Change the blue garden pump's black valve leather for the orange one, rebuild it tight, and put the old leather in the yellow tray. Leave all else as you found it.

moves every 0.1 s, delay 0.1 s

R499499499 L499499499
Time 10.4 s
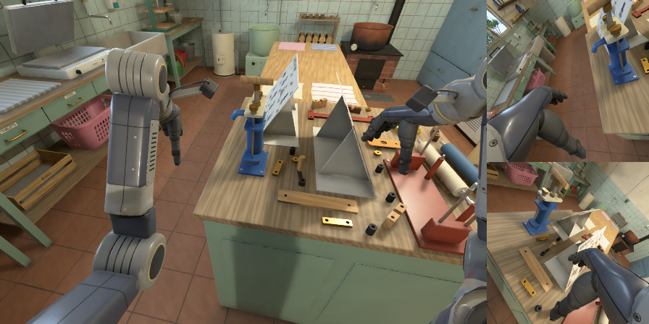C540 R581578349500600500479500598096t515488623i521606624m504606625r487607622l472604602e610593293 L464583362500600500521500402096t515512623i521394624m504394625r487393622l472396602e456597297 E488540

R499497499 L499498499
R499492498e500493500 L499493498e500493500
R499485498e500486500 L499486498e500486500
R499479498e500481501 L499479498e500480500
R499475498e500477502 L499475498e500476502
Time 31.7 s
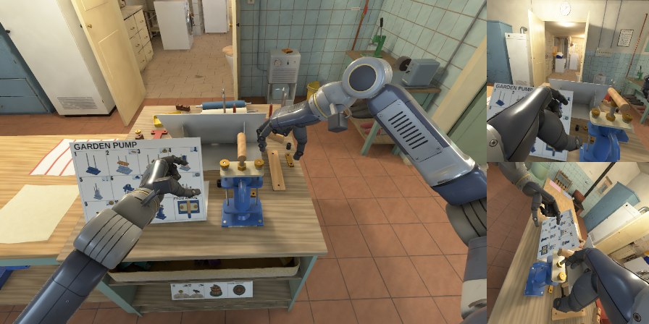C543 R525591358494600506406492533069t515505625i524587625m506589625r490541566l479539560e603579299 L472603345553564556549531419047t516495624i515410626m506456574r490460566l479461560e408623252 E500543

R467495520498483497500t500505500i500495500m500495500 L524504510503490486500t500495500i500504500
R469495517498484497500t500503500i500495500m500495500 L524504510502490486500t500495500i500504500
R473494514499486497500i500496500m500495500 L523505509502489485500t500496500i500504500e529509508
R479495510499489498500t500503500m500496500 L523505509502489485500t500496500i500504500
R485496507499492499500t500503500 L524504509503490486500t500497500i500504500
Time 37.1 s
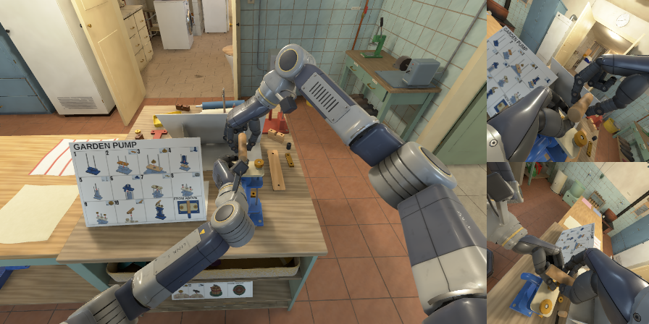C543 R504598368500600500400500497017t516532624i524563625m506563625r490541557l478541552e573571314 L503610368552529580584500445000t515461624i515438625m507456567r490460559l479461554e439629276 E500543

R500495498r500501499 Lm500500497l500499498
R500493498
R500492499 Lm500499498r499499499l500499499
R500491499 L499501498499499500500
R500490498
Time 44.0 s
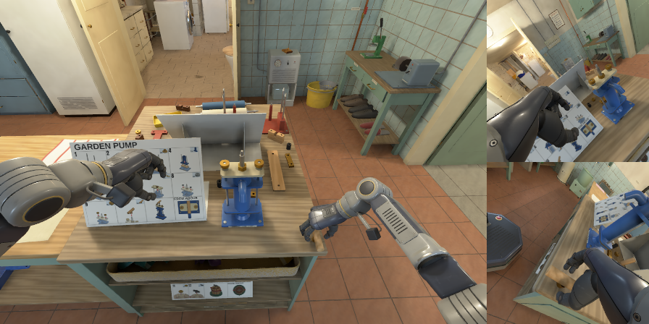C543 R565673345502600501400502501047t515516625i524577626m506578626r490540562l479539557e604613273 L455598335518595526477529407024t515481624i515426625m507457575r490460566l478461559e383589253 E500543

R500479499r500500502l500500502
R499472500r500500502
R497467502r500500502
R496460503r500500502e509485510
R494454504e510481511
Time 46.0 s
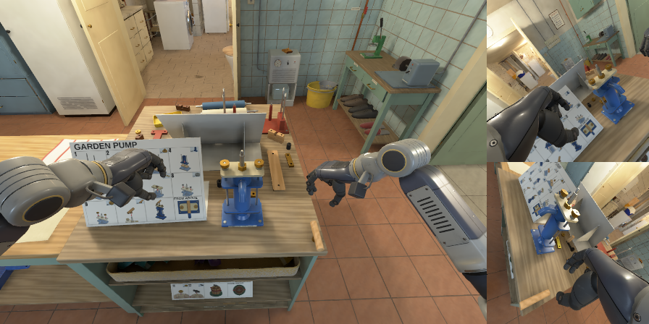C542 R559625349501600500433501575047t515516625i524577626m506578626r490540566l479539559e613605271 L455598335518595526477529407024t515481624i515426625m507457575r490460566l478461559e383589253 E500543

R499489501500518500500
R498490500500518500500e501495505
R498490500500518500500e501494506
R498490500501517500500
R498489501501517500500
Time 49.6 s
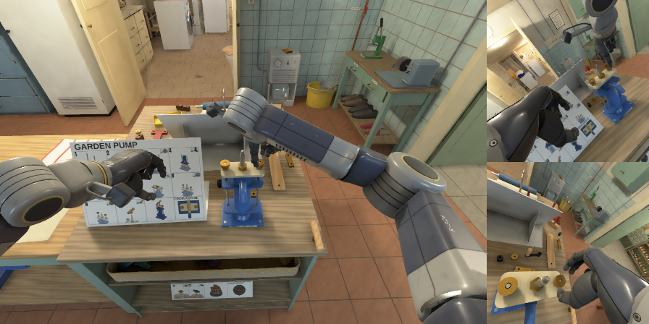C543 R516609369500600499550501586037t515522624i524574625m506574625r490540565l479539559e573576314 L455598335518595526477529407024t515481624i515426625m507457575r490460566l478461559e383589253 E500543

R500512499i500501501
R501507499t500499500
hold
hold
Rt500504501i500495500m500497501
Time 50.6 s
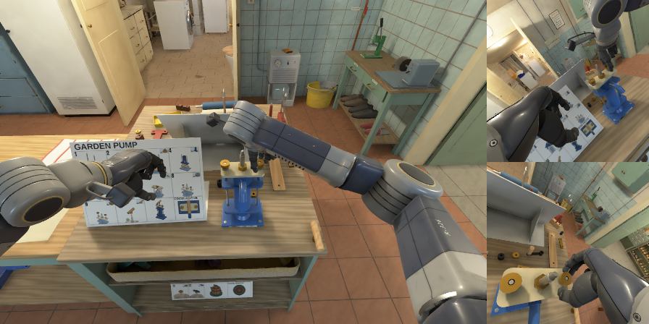C543 R516614369500600500550500587030t515524624i524568625m506570625r490540566l478539560e573579314 L455598335518595526477529407024t515481624i515426625m507457575r490460566l478461559e383589253 E500543

Rt500504500i500501500m500495500
Rt500504500
Rt500504500m501495500
Rt500505499i500496499m500498499
Rt501514496i499491498m500493497r500500497l501501498
Rt502522492i499487496m499489495
Rt502525490i498487496m500488494l501500497
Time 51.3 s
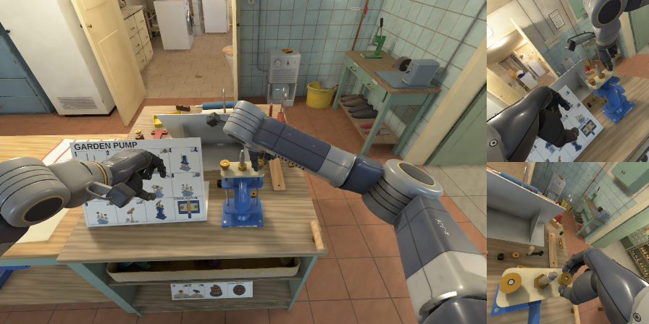C543 R516614369500600500550500587021t515530624i524567625m506565625r490540565l479539559e573579314 L455598335518595526477529407024t515481624i515426625m507457575r490460566l478461559e383589253 E500543

Rt503525490i498487496m500488495r500500497l500500498
Rl500500498
Rr500500497l500500498
Rr500500497l501501498
hold
Rm499488495r500501497l500501498
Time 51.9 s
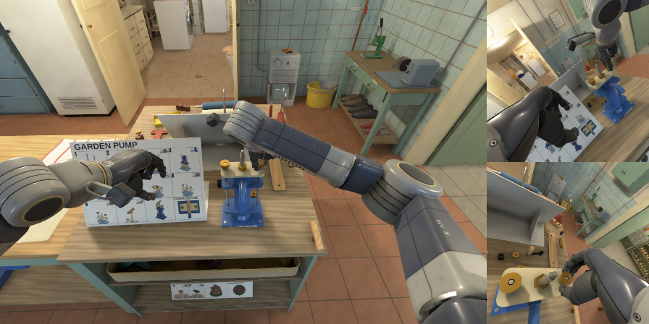C543 R516614369500600500550500587020t515531624i524566625m506564625r491540559l479540554e573579314 L455598335518595526477529407024t515481624i515426625m507457575r490460566l478461559e383589253 E500543

hold
hold
Rr499501498l500501498
hold
R501498499
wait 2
R501498499500496500500e504496500
R501498499500492500500
R501498500500490500500
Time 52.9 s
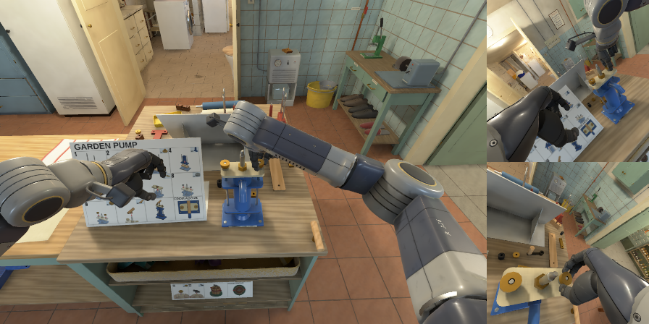C543 R516614369500600500547500588020t515531624i524566625m506564625r490542556l478542551e574579313 L455598335518595526477529407024t515481624i515426625m507457575r490460566l478461559e383589253 E500543

R501498500500490500500i498487496r500501500
R501498500500490500500t502529488i498485495m500488494
R500498500500490501500t502532486i498483495m500487494
R500498500500490501500t501536483i498481493m500486493
R499498499500489500500
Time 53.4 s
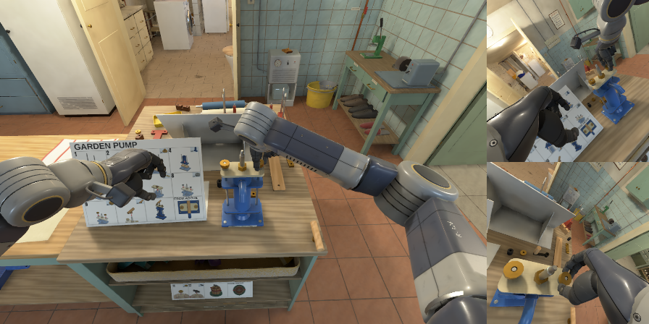C543 R516614370500600500531500595019t519530624i523566625m505562624r490542556l478542551e578579312 L455598335518595526477529407024t515481624i515426625m507457575r490460566l478461559e383589253 E500543

R499498500501489500500t499535483
R498498500501489501500t498535483m500487494
R498498500500489501500
R498497500500489500500t495535483m500488494e507497498
R497497500500489500500
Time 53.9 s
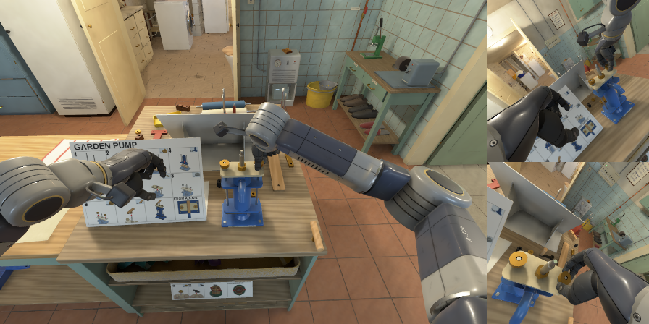C542 R516614370500600500513500599018t522531624i524566625m505560624r490543556l478542551e583580311 L455598335518595526477529407024t515481624i515426625m507457575r490460566l478461559e382589253 E500543

R497497500501489500500
R498497499501489501500t492535483
R498497499500488501500
R498497499500483500500
R497497499501478501500t491535483
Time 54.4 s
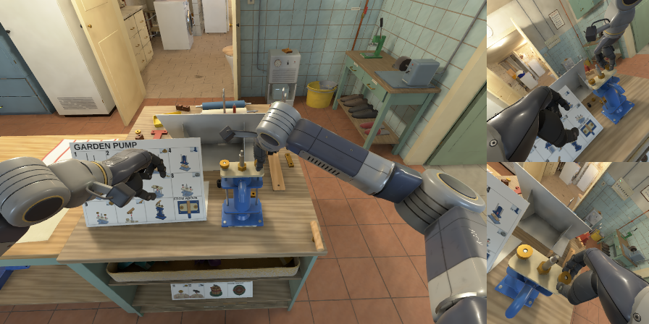C543 R516614370500600500494500600018t522531624i524567625m505560624r490543556l478542551e587581309 L455598335518595526477529407024t515481624i515426625m507457575r490460566l478461559e383589253 E500543

R497497499501476501500e512501494
R497497499500475501500
R499497500500476500500t500533485i497482494m501485493
R500497500500476500500t505533485m500482492
R500497500500476501500
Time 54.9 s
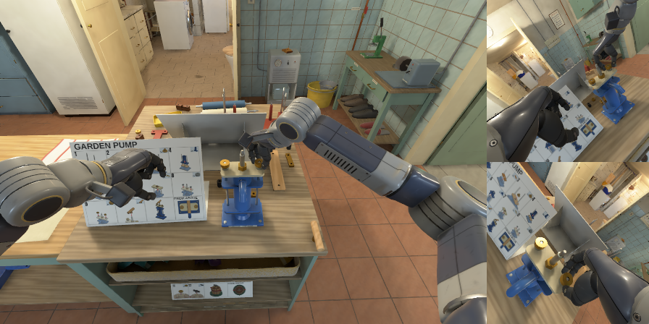C543 R516614370500600500454500589018t507532623i525564624m505565625r490543556l478542551e593582306 L455598335518595526477529407024t515481624i515426625m507457575r490460566l478461559e383589253 E500543

R501497499500478501500t509534485i497486495
R501497499501486501500
Rt510534485
R500497499
hold
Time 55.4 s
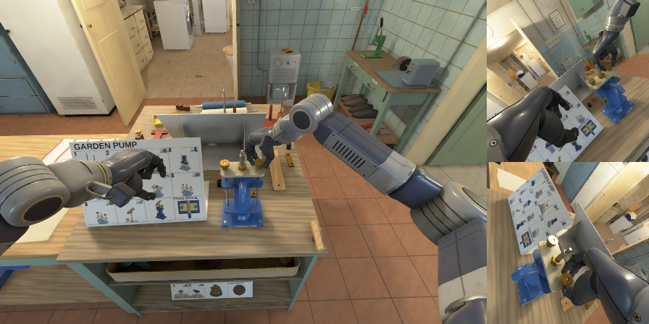C543 R516614370500600501429499571018t508531623i525564625m505564625r490543556l478542551e594584304 L455598335518595526477529407024t515481624i515426625m507457575r490460566l478461559e383589253 E500543

Rt507527489i497488496m501487494
Rt502510498i499496499m500495499
Rt500499500i500501500m500501500
Rt500498500i500502500m499502500
Rt500498500i500503500m500503500
Rt500497500i500504500m500504500
Rt503487500i500512500m500512500r500500503l501498502
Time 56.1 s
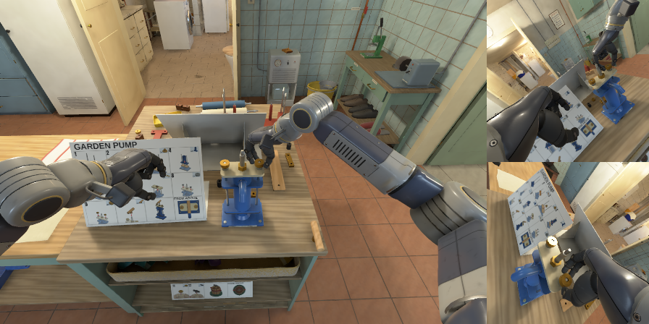C543 R516613370499600501430499571024t508527624i525566625m505567625r490543556l478542551e593584304 L455598335518595526477529407024t515481624i515426625m507457575r490460566l478461559e383589253 E500543

Rt505480500i499520500m501520500r500499504l501498503
Rt505479500i499520500m501520500r500498507l501498506
Rt504487500i499512500m501512500r500499504l500499505
Rr500500504
Rm501501500r500500502l500500502
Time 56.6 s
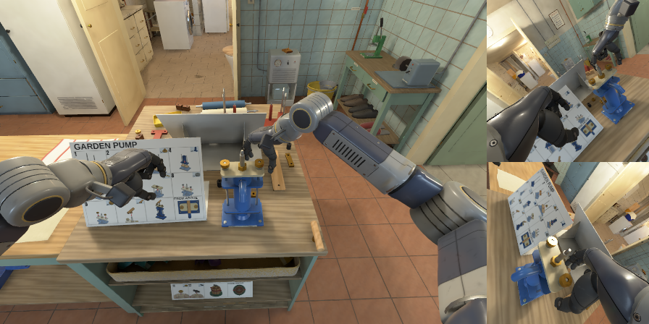C543 R516613370500600500430499571069t514505624i524589625m506589625r490541563l479539557e593584305 L455598335518595526477529407024t515481624i515426625m507457575r490460566l478461559e383589253 E500543

Rr500500502l500500502
Rr500500502
R501499499500502500500r500500502e500496501
R501499499500514499500r500499501e500493502
R501499499500527499500
R500499498500532500500
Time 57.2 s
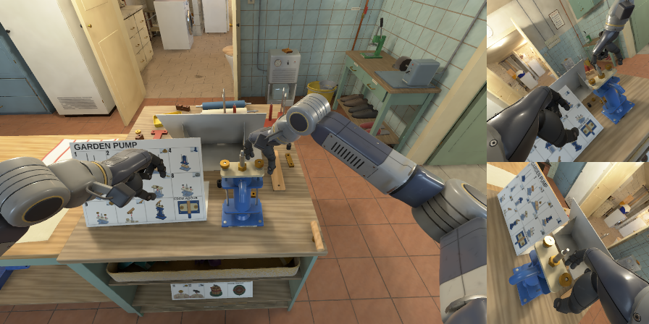C543 R516614370500600500441500580070t515504624i524589625m507589625r490540566l478539559e594582305 L455598335518595526477529407024t515481624i515426625m507457575r490460566l478461559e383589253 E500543

R500499498500533500500
R500499498500533500500e485492510
R500499500500531500500
R500500508500519500500
R501501515500507500500
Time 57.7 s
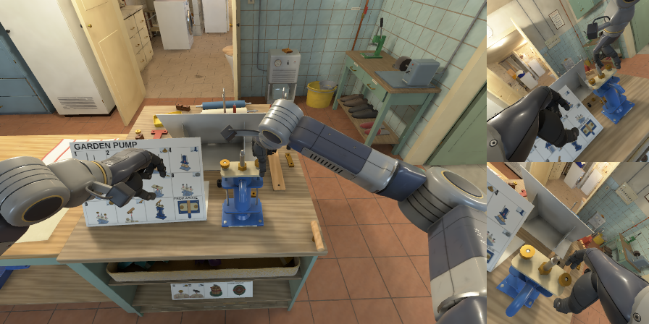C543 R516613370500600500495500600070t515504624i524589625m507589625r490540566l478539559e588579309 L455598335518595526477529407024t515481624i515426625m507457575r490460566l478461559e383589253 E500543

R505500518
R508498518
R507498513
R506498509
R503499508t500507501
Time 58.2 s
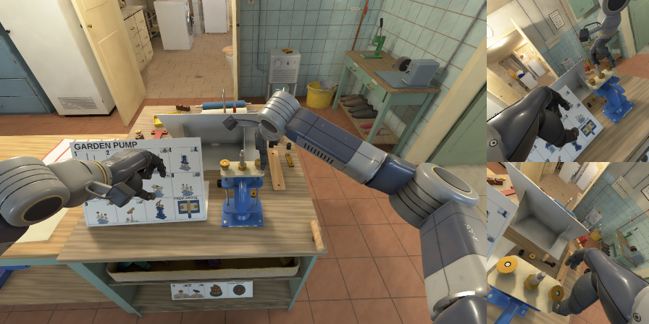C542 R518613379500600499497501600076t514499624i524589625m507589625r490540566l478539559e584578311 L455598335518595526477530407024t515481624i515426625m507457575r490460566l478461559e383589253 E500543

R501500509t502508501
R498500509t503509501e496496502
R495499507t505510501
R492500504t507511501
R489500501t509508501
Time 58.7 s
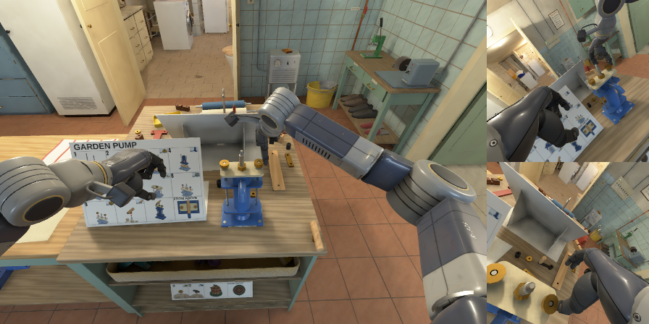C543 R518614383500600499497501600070t509504624i524589625m507589625r490540566l478539559e582577311 L455598335518595526477529407024t515481624i515426625m507457575r490460566l478461559e382589253 E500543

R488500497t510505501
R488501494t511500501
R489501492t511495501
R491502490t510491500
R495502488t507486500
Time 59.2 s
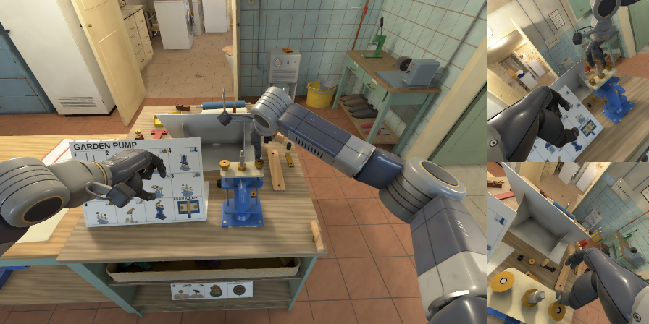C543 R514613382500600500497500600057t518518625i524589625m507589625r490540566l478539559e580577312 L455598335518595526477529407024t515481624i515426625m507457575r490460566l478461559e383589252 E500543

R500502488t502484499
R504501489t497485499
R507500491t495490499
R508499494t493494499
R509499497t492498500
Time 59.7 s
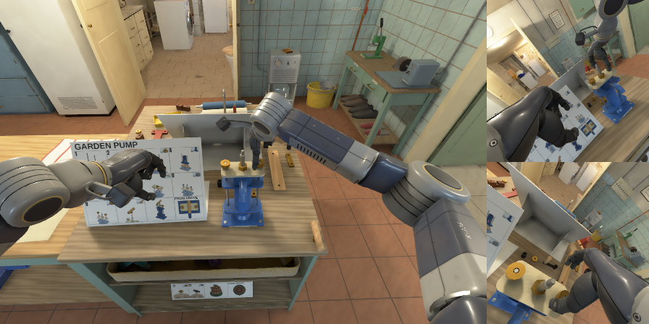C542 R514614378500600500497500600074t523500624i524589625m507589625r490540566l478539559e582578312 L455598335518595526477530407024t515481624i515426625m507457575r490460566l478461559e383589253 E500543

R508499500t492501500
R508499502t493503500
R508499504t494506500
R507499507t494507500e502496500
R504499508t495509501
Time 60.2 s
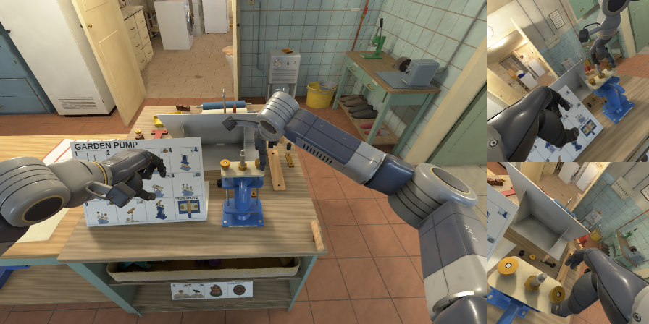C542 R518614379500600500497500600078t514496624i524589625m507589625r490540566l478539559e584579311 L455598335518595526477530407024t515481624i515426625m507457575r490460566l478461559e383589253 E500543

R501499509t499510501
R497499508t502510501
R495499505t505510501
R495499502t507509501
Rt509507501
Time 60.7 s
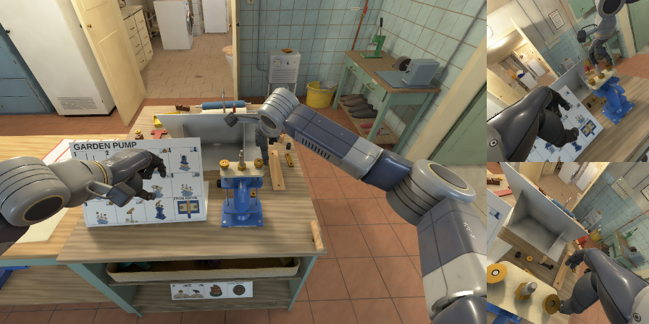C543 R518614382501600499497501600070t507505624i524589625m507589625r490540566l478539559e582577311 L455598335518595526477529407024t515481624i515426625m507457575r490460566l478461559e383589253 E500543

Rt510505501
Rt511502501
Rt511500501
Rt511497500
R494500497t511496500
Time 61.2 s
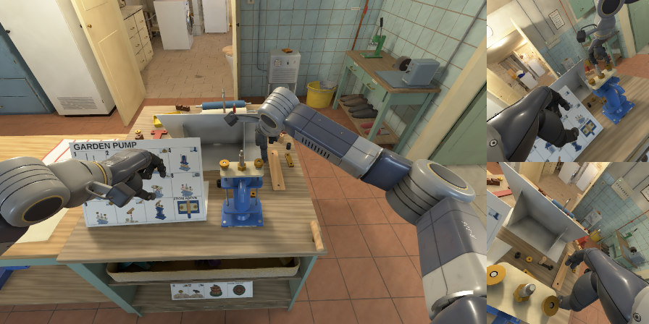C543 R518614383501600500497500600063t512511624i524589625m507589625r490540566l478539559e582577311 L455598335518595526477529407024t515481624i515426625m507457575r490460566l478461559e382589253 E500543

R491499498t511494500
R488499497t511492500
R487499496t512490500
R488499493t512488500
R488500490t511485500
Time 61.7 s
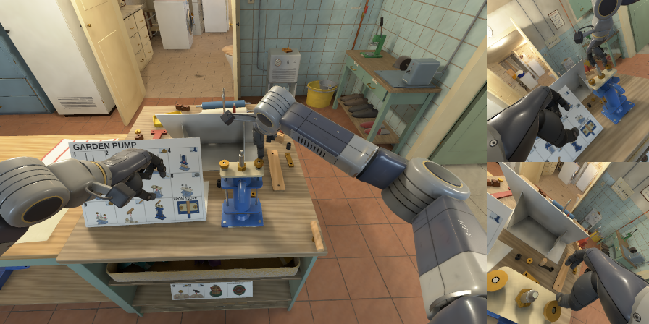C543 R516613383500600500497500600060t516514624i524589625m507589625r490540566l478539559e580577311 L455598335518595526477529407024t515481624i515426625m507457575r490460566l478461559e382589252 E500543

R491501487t507482499
R496501487t500481499
R502500490t495488498
R504500493t492501500
R505500495t492507500
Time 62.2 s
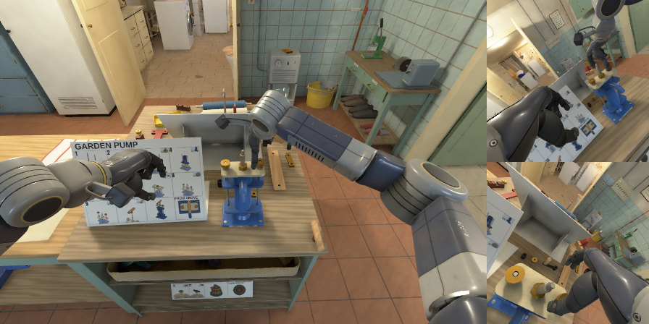C542 R514613379500600500497500600079t523495623i524589625m507589625r490540566l478539559e581578312 L455598335518595526477530407024t515481624i515426625m507457575r490460566l478461559e383589253 E500543

R506499496t493509501
R508499497t493508500
R510499500t492507500
R511499502t492508500
R511499506t491509500
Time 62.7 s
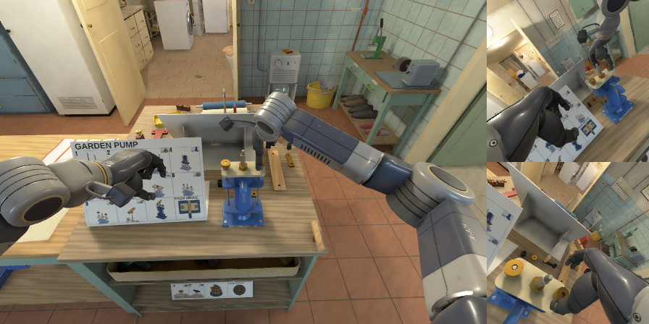C542 R516614378500600500497500600075t520499624i524589625m507589625r490540566l478539559e584578311 L455598335518595526477530407024t515481624i515426625m507457575r490460566l478461559e383589253 E500543

R510499509t490510500
R507499511t492513500e500495501
R501499510t497513500
R496499507t502509501
R494498504t504504501
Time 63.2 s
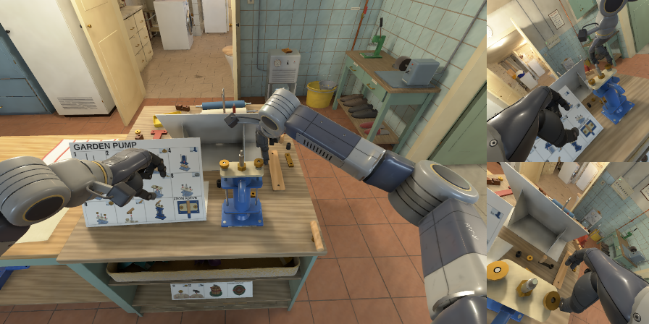C543 R518614382500600499497501600065t507509623i524589625m507589625r490540566l478539559e583577311 L455598335518595526477529407024t515481624i515426625m507457575r490460566l478461559e382589253 E500543

R492498501t506501501
R491499499t507498501
R491500497t509495501
R491500495t511492501
R491501492t512489501
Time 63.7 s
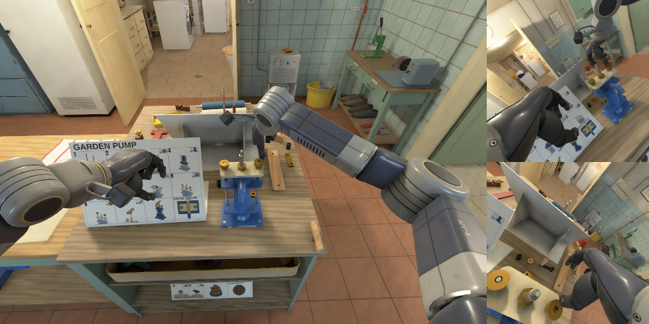C543 R515613383500600500497500600059t507515624i524589625m507589625r490540566l478539559e580577312 L455598335518595526477529407024t515481624i515426625m507457575r490460566l478461559e382589252 E500543

R492501489t513486500
R494501486t512482500
R497502485t510477499
R503502486t503475498
R508500491t497483498
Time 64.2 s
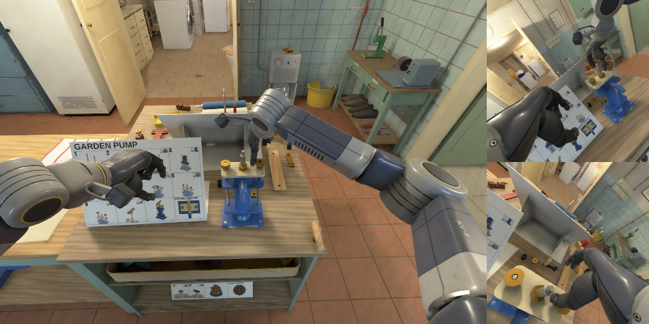C543 R513613379500600500497500600071t524504625i524589625m507589625r490540566l478539559e581577312 L455598334518595526477529407024t515481624i515426625m507457575r490460566l478461559e383589252 E500543

R509500495t493498500
R509501499t492507501
R507500501t494510501
R506499502t496509500
R508498504t496510500
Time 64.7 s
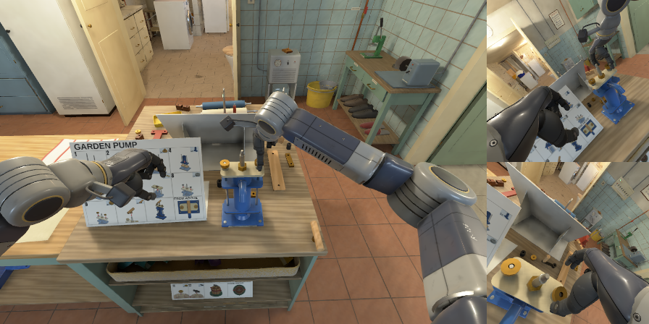C543 R516614378500600500497500600078t519497624i524589625m507589625r490540566l478539559e583578311 L455598335518595526477529407024t515481624i515426625m507457575r490460566l478461559e383589253 E500543

R508499507t495511500
R505499510t496512500
R502499509t499513500
R499499505t503511501
Rt505508501
